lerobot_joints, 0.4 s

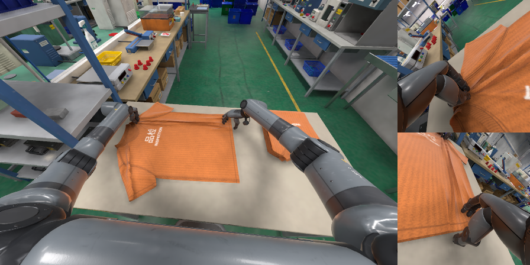R joints 53 29 -52 50 87 -47 -44, 703 -143 17, 2 2 -100, 57 82 3, 59, tips 17 9 123, 27 84 125, 6 84 124, -16 85 121. L joints 33 41 -22 53 49 -43 1, 685 466 18, 1 0 -100, -100 -4 -1, 0, tips 17 -33 124, 24 -49 124, 6 -49 125, -13 -48 121. Torso joints 710. Base. Head 5 52. Camera 123 6 657, 61 5 -79, 9 -100 0
{"right_j1.pos": 52.9, "right_j2.pos": 29.2, "right_j3.pos": -51.8, "right_j4.pos": 49.6, "right_j5.pos": 86.8, "right_j6.pos": -46.6, "right_j7.pos": -43.7, "right_grip.pos": 61, "right_thumb_x.pos": 17.0, "right_thumb_y.pos": 9.1, "right_thumb_z.pos": 123.4, "right_index_x.pos": 26.9, "right_index_y.pos": 84.1, "right_index_z.pos": 124.7, "right_middle_x.pos": 5.6, "right_middle_y.pos": 84.5, "right_middle_z.pos": 124.5, "right_ring_x.pos": -16.0, "right_ring_y.pos": 84.7, "right_ring_z.pos": 121.4, "left_j1.pos": 32.7, "left_j2.pos": 41.5, "left_j3.pos": -22.4, "left_j4.pos": 52.9, "left_j5.pos": 49.2, "left_j6.pos": -42.9, "left_j7.pos": 1.2, "left_grip.pos": 0, "left_thumb_x.pos": 17.0, "left_thumb_y.pos": -32.5, "left_thumb_z.pos": 123.5, "left_index_x.pos": 23.6, "left_index_y.pos": -48.6, "left_index_z.pos": 124.3, "left_middle_x.pos": 5.6, "left_middle_y.pos": -49.4, "left_middle_z.pos": 125.1, "left_ring_x.pos": -12.6, "left_ring_y.pos": -47.6, "left_ring_z.pos": 121.1, "t1.pos": 709.6, "forward.pos": 0.0, "left.pos": 0.0, "turn_left.pos": 0.0, "pan.pos": 5.0, "tilt.pos": 52.1}

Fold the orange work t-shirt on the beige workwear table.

{"right_j1.pos": 55.1, "right_j2.pos": 25.5, "right_j3.pos": -51.3, "right_j4.pos": 43.2, "right_j5.pos": 87.9, "right_j6.pos": -46.7, "right_j7.pos": -46.7, "right_grip.pos": 38, "right_thumb_x.pos": 17.1, "right_thumb_y.pos": 14.2, "right_thumb_z.pos": 123.4, "right_index_x.pos": 26.5, "right_index_y.pos": 74.9, "right_index_z.pos": 124.8, "right_middle_x.pos": 5.6, "right_middle_y.pos": 76.2, "right_middle_z.pos": 124.4, "right_ring_x.pos": -15.7, "right_ring_y.pos": 76.7, "right_ring_z.pos": 121.4, "left_j1.pos": 33.2, "left_j2.pos": 41.1, "left_j3.pos": -22.7, "left_j4.pos": 51.6, "left_j5.pos": 49.6, "left_j6.pos": -42.7, "left_j7.pos": 0.6, "left_grip.pos": 0, "left_thumb_x.pos": 20.9, "left_thumb_y.pos": -62.6, "left_thumb_z.pos": 111.2, "left_index_x.pos": 22.6, "left_index_y.pos": -30.5, "left_index_z.pos": 115.2, "left_middle_x.pos": 5.6, "left_middle_y.pos": -38.7, "left_middle_z.pos": 119.4, "left_ring_x.pos": -12.8, "left_ring_y.pos": -48.2, "left_ring_z.pos": 121.3, "t1.pos": 709.2, "forward.pos": -0.1, "left.pos": 0.0, "turn_left.pos": 0.0, "pan.pos": 4.9, "tilt.pos": 52.0}
